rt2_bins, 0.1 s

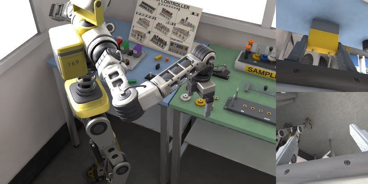R 290 -475 352, 0 0 -100, 0 -100 0, 110. L 140 282 52, -42 -39 -82, 68 -73 0, 55. Base. Camera -230 -1254 1232, 26 70 -67, 92 -38 -4

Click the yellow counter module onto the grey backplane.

0 128 128 128 128 128 128 0 130 129 137 128 128 133 150 128 128 128
